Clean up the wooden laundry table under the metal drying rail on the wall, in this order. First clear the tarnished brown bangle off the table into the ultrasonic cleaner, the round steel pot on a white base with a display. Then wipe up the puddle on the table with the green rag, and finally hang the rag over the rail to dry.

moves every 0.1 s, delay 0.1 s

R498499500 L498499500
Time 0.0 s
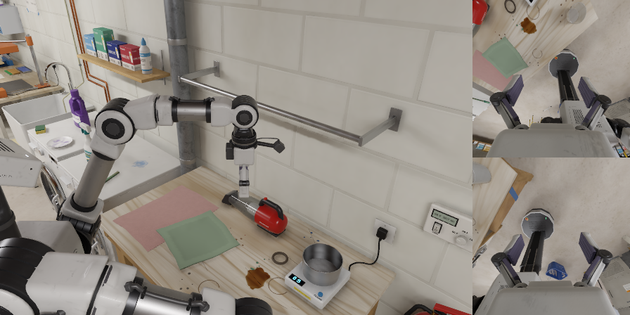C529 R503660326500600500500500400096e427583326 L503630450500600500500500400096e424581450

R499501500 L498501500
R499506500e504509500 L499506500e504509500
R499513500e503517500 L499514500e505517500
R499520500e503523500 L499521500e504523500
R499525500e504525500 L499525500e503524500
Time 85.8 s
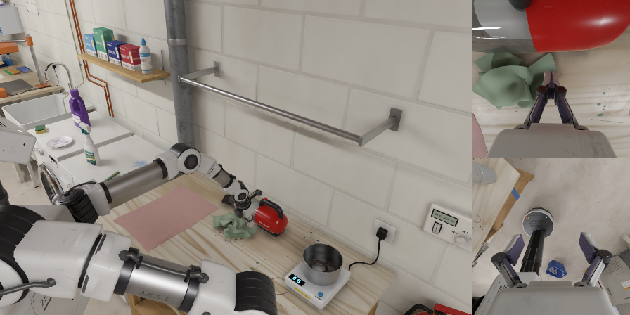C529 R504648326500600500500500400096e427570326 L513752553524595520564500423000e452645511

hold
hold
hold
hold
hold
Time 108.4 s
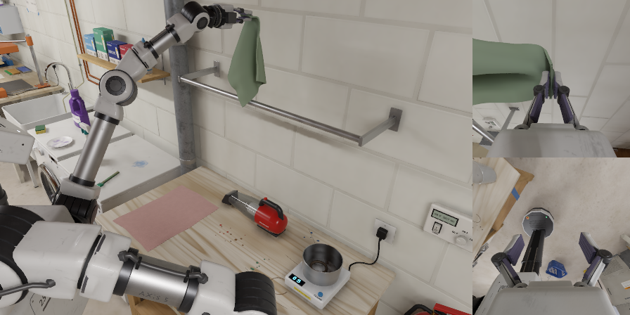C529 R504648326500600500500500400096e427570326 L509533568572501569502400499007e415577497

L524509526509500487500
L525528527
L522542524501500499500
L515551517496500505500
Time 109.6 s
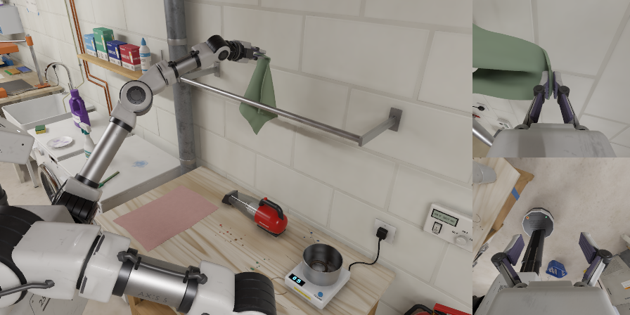C529 R504648326500600500500500400096e427570326 L521575580569532566523405522007e420586505

L482526482486500515500
L478523478486500515500
L477520476485500516500
L475518475485500516500
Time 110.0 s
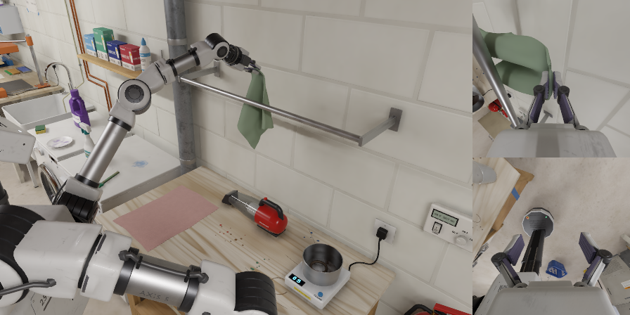C529 R503648326500600500500500400096e427570326 L514586573560557557541418539007e419584504

L474517473485500516500
L473518472485500515500
L473520473486499515500
L477524477487499514500
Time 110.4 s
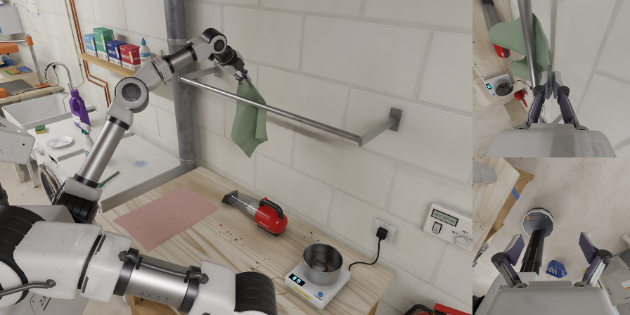C529 R504648326500600500500500400096e427570326 L504595562543580541558440556006e417582503

L482529482489500512500
L488532489491500509500
L493532494493500507500
L496530497495500506500
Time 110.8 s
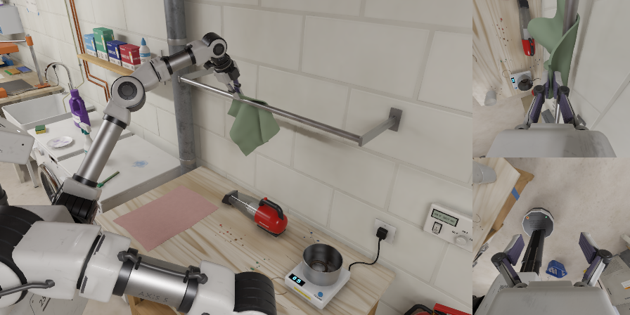C529 R504648326500600500500500400096e427570326 L499606557533589531564455562006e415584505

L497529497496500505500
L498527497497500503500
L498525498497500502500
L499524500498500502500
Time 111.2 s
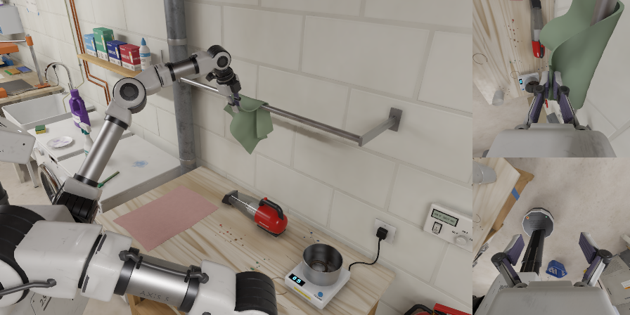C529 R504648326500600500500500400096e427570326 L499619557527593526567462564006e414586509

L500524501498500502500
L501523501
L501520501499500501500
L500512500
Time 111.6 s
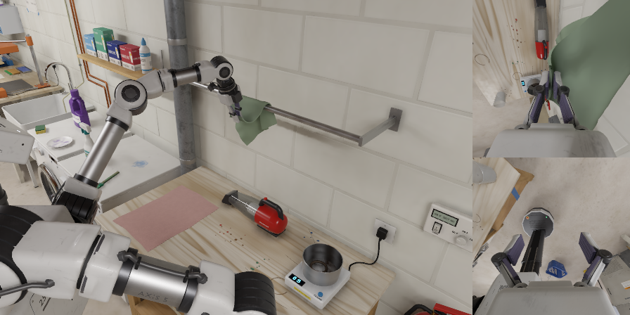C529 R504648326500600500500500400096e427570326 L500628558525594524568465565006e415589511

hold
L497499497
hold
L498499498
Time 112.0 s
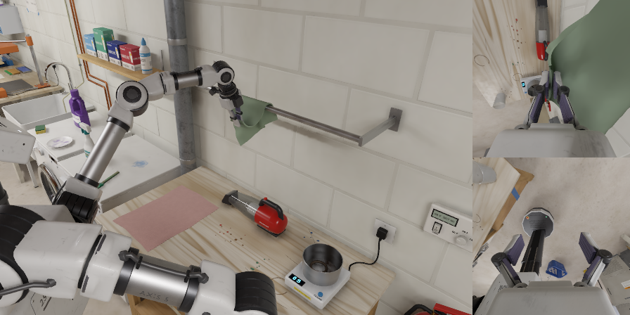C529 R503648326500600500500500400096e427570326 L500630558525594524568465565006e415589512

hold
hold
hold
hold
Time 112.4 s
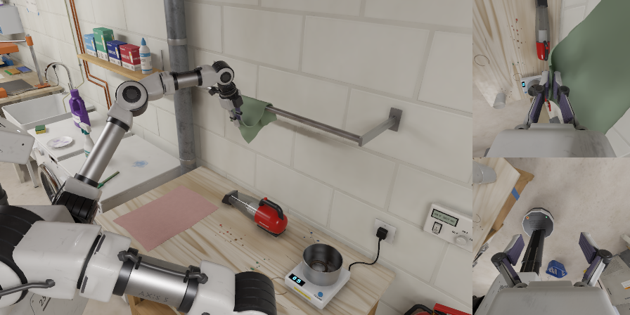C529 R504648326500600500500500400096e427570326 L500630558525594524568466565006e415589512

hold
hold
hold
hold
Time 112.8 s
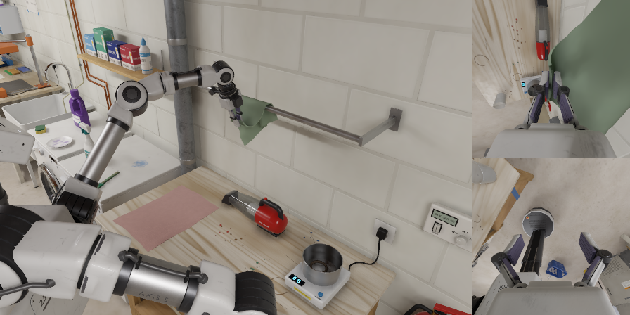C529 R503648326500600500500500400096e427570326 L500630558525594524568465565006e415589512

hold
hold
hold
hold
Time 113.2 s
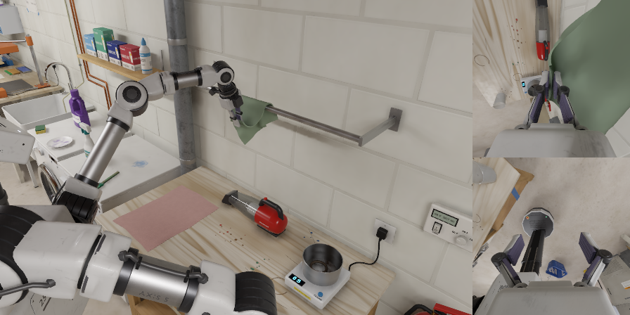C529 R504648326500600500500500400096e427570326 L500630558525594524568465565006e415589512

hold
hold
hold
hold
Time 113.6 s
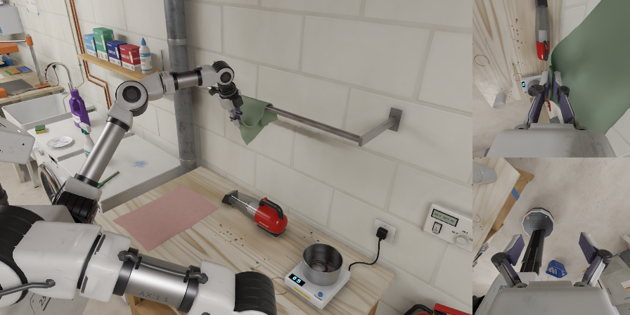C529 R504648326500600500500500400096e427570326 L500630558525594524568465565006e415589512

hold
hold
hold
hold
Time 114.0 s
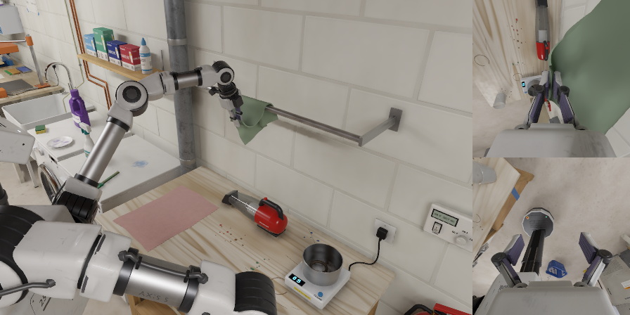C529 R504648326500600500500500400096e427570326 L500630558525594524568465565006e415589512

hold
hold
hold
hold
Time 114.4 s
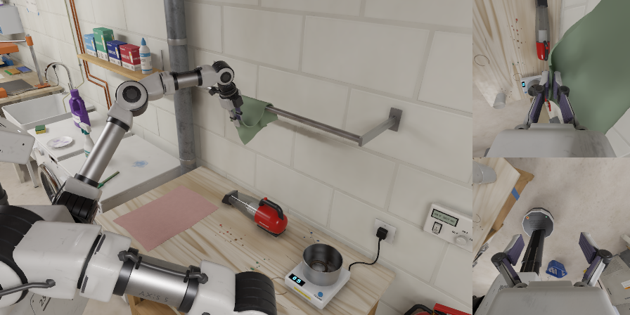C529 R504648326500600500500500400096e427570326 L500630558525594524568465565006e415589512

hold
hold
hold
hold
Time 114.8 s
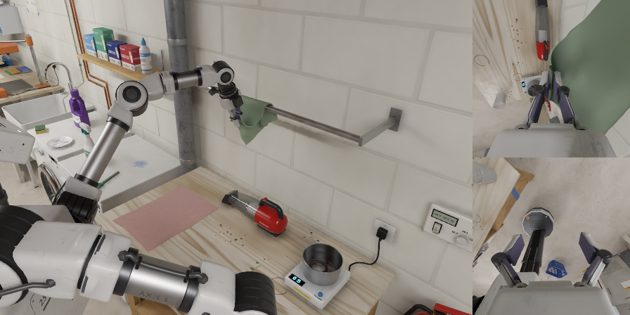C529 R504648326500600500500500400096e427570326 L500630558525594524568465565006e415589512

hold
hold
hold
hold
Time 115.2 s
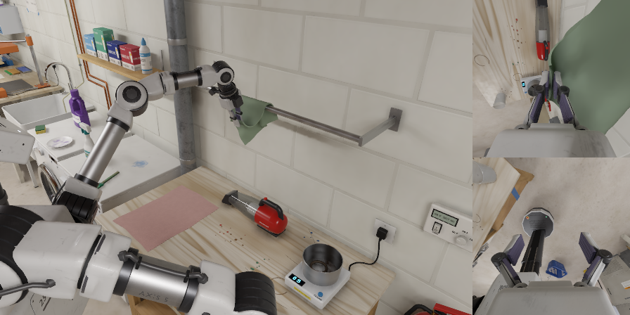C529 R504648326500600500500500400096e427570326 L500630558525594524568465565006e415589512

hold
hold
hold
hold
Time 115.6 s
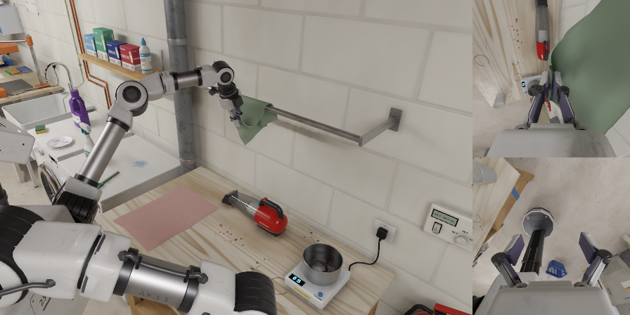C529 R504648326500600500500500400096e427570326 L500630558525594524568465565006e415589512

hold
hold
hold
hold
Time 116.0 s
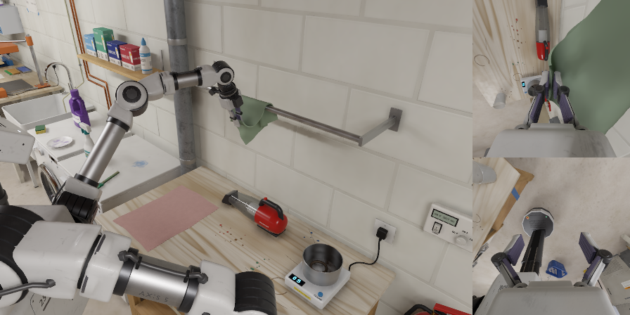C529 R504648326500600500500500400096e427570326 L500630558525594524568465565006e415589512

hold
hold
hold
hold
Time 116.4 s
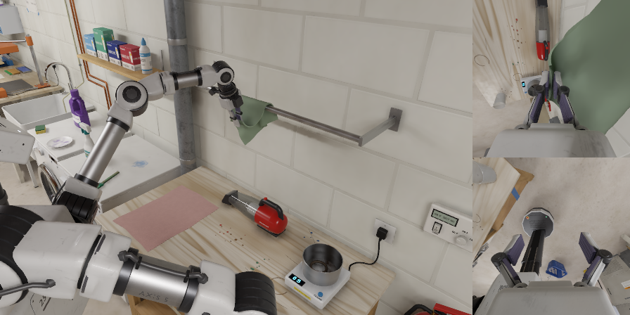C529 R504648326500600500500500400096e427570326 L500630558525594524568465565006e415589512

hold
hold
hold
hold
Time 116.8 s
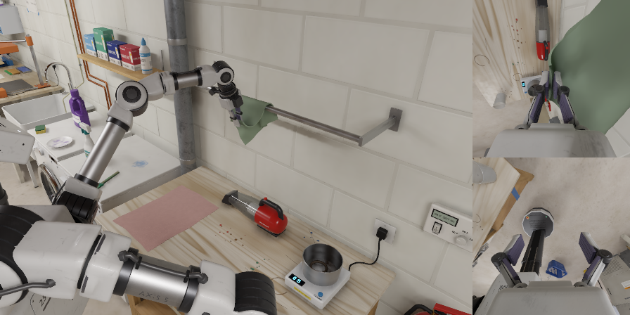C529 R504648326500600500500500400096e427570326 L500630558525594524568465565006e415589512

hold
hold
hold
hold
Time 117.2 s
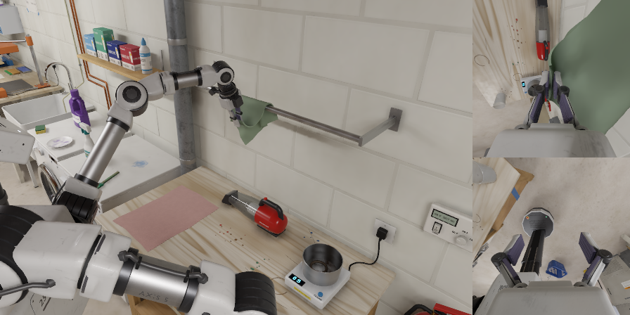C529 R504648326500600500500500400096e427570326 L500630558525594524568465565006e415589512

L498506498
L498512498
L498510499
hold
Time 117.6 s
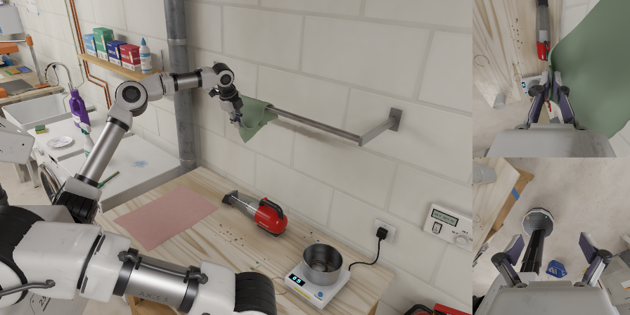C529 R504648326500600500500500400096e427570326 L500633558525594524568465565006e414590513

L498499498
hold
hold
hold
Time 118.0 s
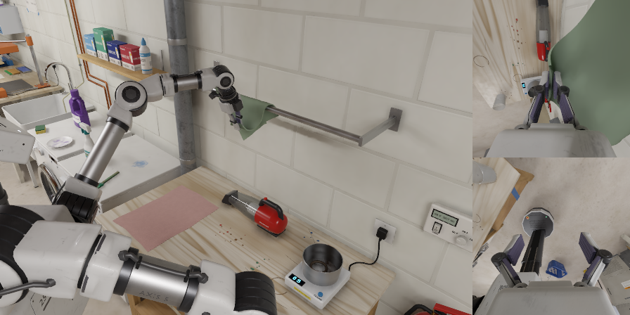C529 R504648326500600500500500400096e427570326 L500633558525594524568465565006e414590513

hold
hold
hold
hold
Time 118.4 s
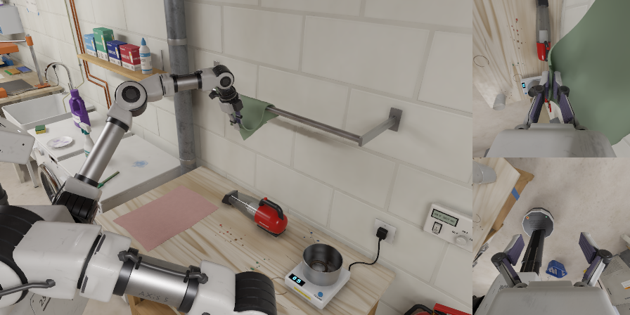C529 R504648326500600500500500400096e427570326 L500634558525594524568466565006e414590513

hold
hold
hold
hold
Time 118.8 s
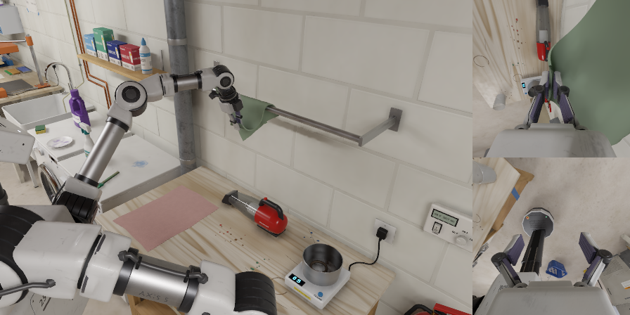C529 R504648326500600500500500400096e427570326 L500633558525594524568465565006e414590513

hold
hold
hold
hold
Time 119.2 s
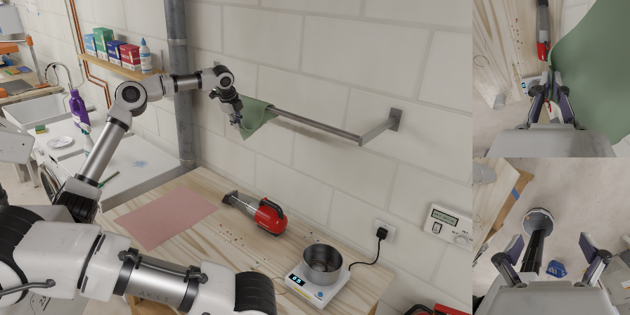C529 R504648326500600500500500400096e427570326 L500633558525594524568465565006e414590513

hold
hold
hold
hold
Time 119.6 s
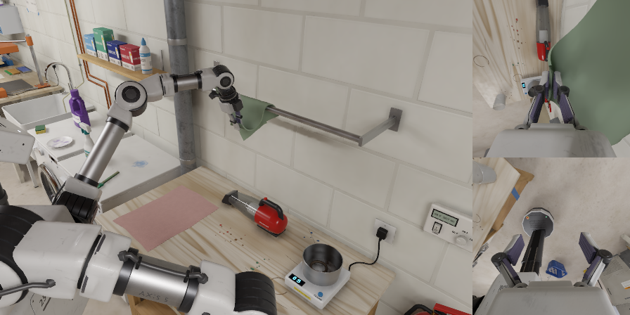C529 R504648326500600500500500400096e427570326 L500633558525594524568465565006e414590513

hold
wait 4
L499494499500500501500
L499490499
L499488498
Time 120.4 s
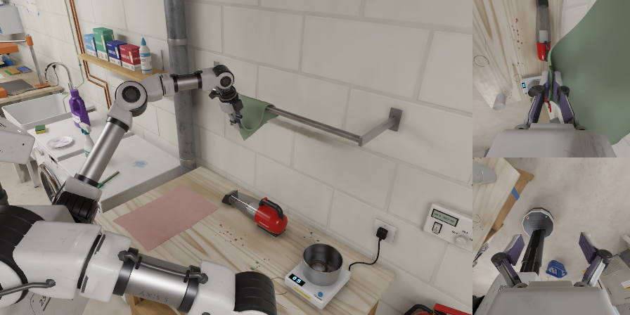C529 R504648326500600500500500400096e427570326 L500632558524594523568466565006e415590512

L499488498
L498492498
hold
hold
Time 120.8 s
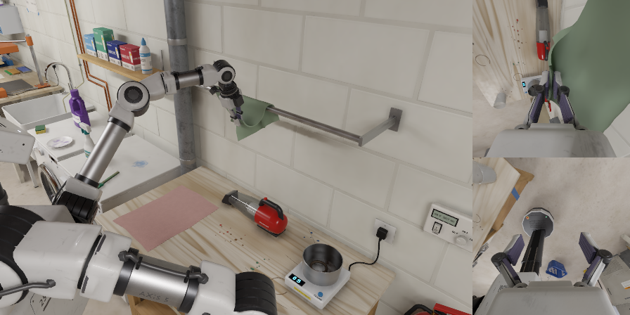C529 R504648326500600500500500400096e427570326 L500629558524594524568466565006e416589511

hold
hold
hold
hold
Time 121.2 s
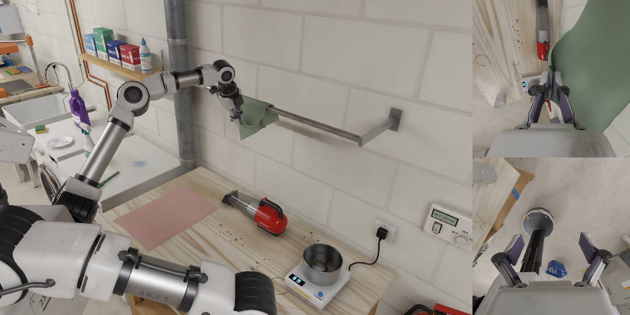C529 R504648326500600500500500400096e427570326 L500629558524594524568466565006e416589511

hold
hold
hold
hold
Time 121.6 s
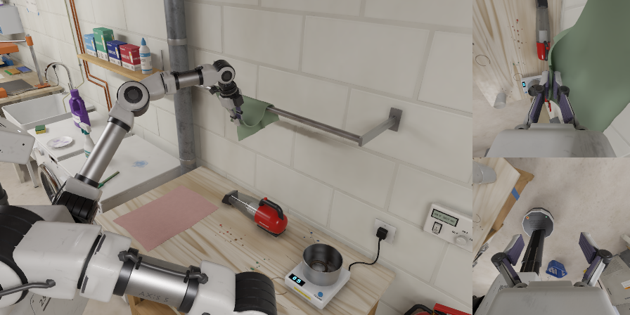C529 R504648326500600500500500400096e427570326 L500629558524594524568466565006e416589511

hold
hold
hold
hold
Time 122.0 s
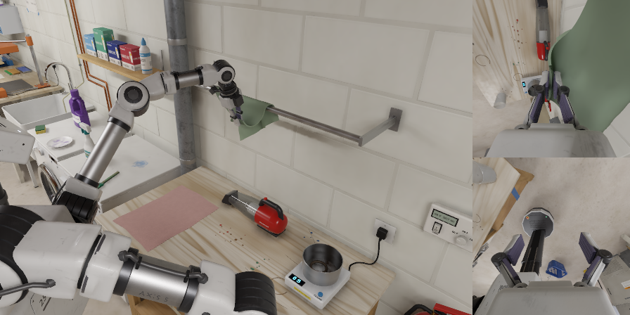C529 R504648326500600500500500400096e427570326 L500629558524594524568466565006e416589511

hold
hold
hold
hold
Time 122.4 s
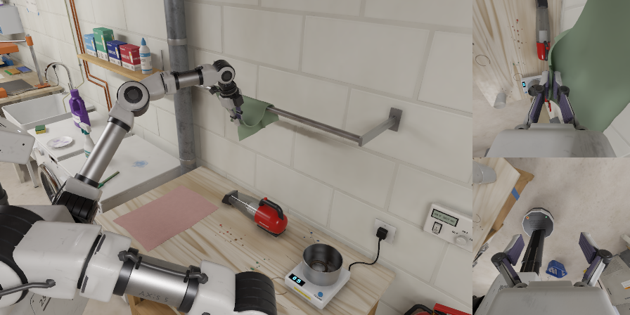C529 R504648326500600500500500400096e427570326 L500629558524594524568466565006e416589511

hold
hold
hold
hold
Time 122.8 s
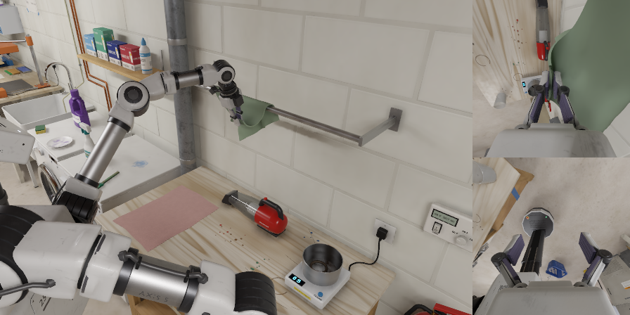C529 R504648326500600500500500400096e427570326 L500629558524594524568466565006e416589511

hold
hold
hold
hold
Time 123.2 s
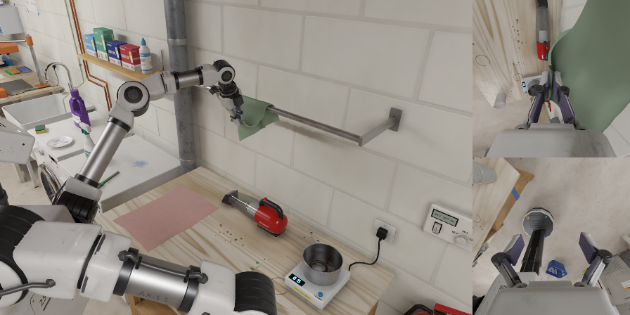C529 R504648326500600500500500400096e427570326 L500629558524594524568466565006e416589511

hold
hold
hold
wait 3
L498506499
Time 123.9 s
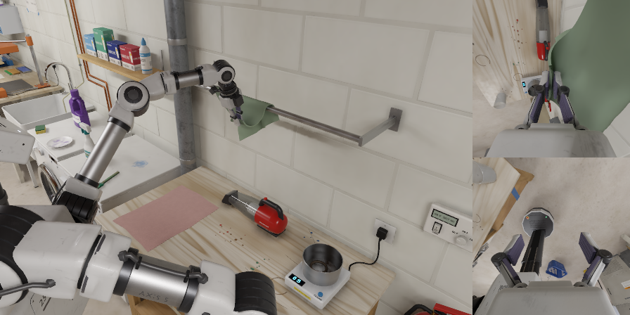C529 R504648326500600500500500400096e427570326 L500629558524594524568466565006e416589511

L498513499
L498517499
L498516498
L498510498
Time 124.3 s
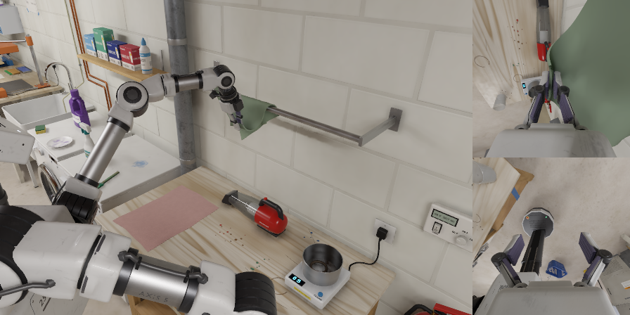C529 R504648326500600500500500400096e427570326 L500635558524594524568466565006e414590513

hold
hold
hold
hold
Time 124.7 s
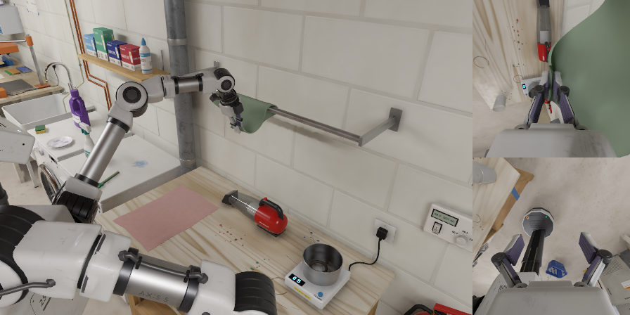C529 R504648326500600500500500400096e427570326 L500636558524594524568466565006e414591514

hold
hold
hold
hold
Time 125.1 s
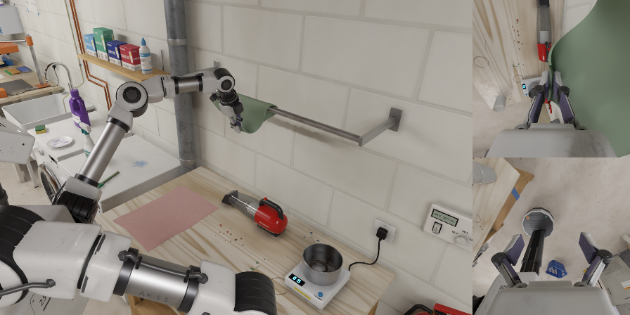C529 R504648326500600500500500400096e427570326 L500636558524594524568466565006e414591514

L498499498
hold
hold
hold
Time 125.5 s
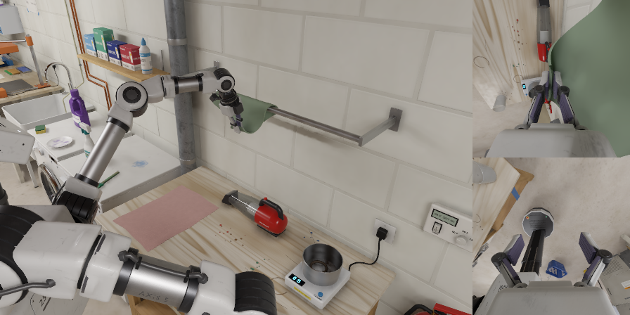C529 R504648326500600500500500400096e427570326 L500636558524594524568466565006e414591514

hold
hold
hold
hold
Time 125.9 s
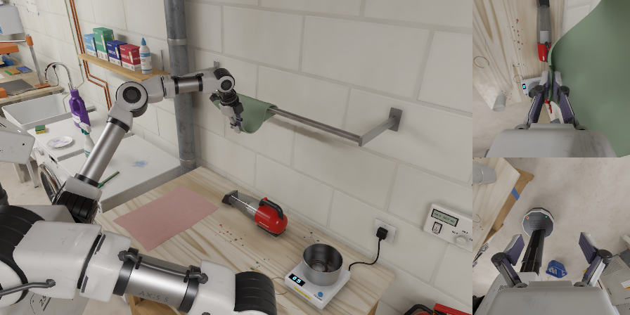C529 R504648326500600500500500400096e427570326 L500636558524594524568466565006e414591514

hold
hold
hold
hold
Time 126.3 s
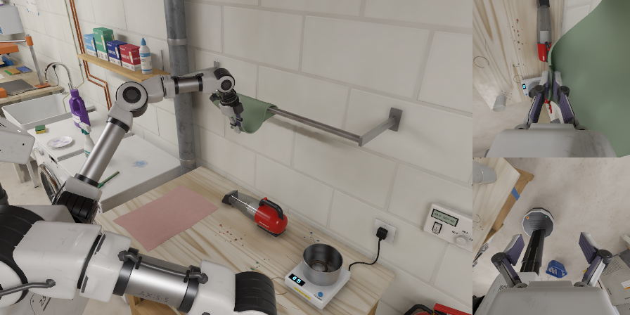C529 R504648326500600500500500400096e427570326 L500636558524594524568466565006e414591514

hold
hold
hold
hold
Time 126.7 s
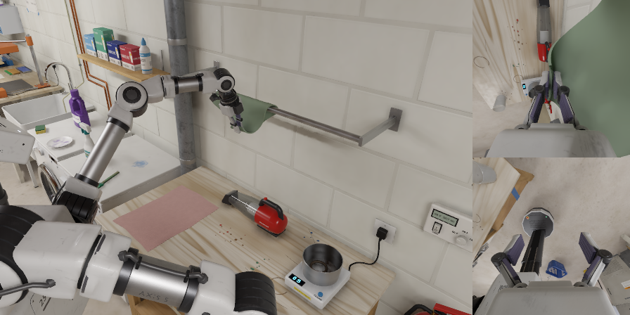C529 R504648326500600500500500400096e427570326 L500636558524594524568466565006e414591514

hold
hold
hold
hold
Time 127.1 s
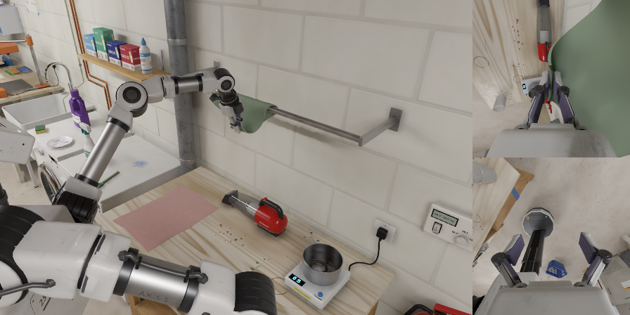C529 R504648326500600500500500400096e427570326 L500636558524594524568466565006e414591514

hold
L498494498500499499500
L498490498
L498487498
L498489498
L498492498
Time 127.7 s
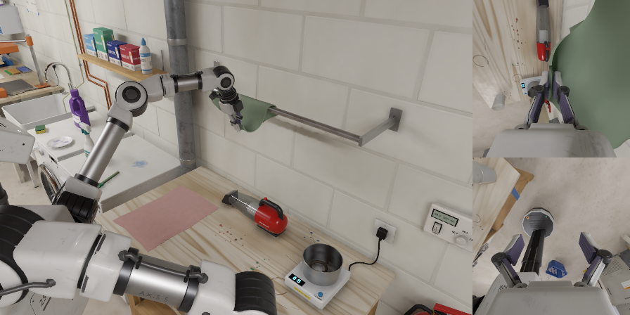C529 R504648326500600500500500400096e427570326 L500633558525594524567466566006e414590513

hold
hold
hold
hold
